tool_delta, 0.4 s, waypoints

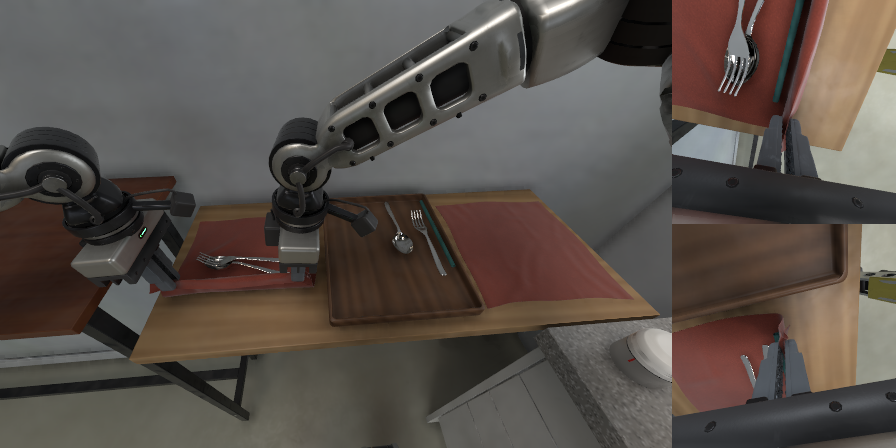R -62 341 234, -13 99 -1, 8 0 -100, 5. L -267 342 218, 5 100 1, 8 0 -100, 7. Base. Head -5 45. Camera 395, 0 71 71, 100 0 0

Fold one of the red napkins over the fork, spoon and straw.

R499496500500500500499 L500497500500500500499 B500500500
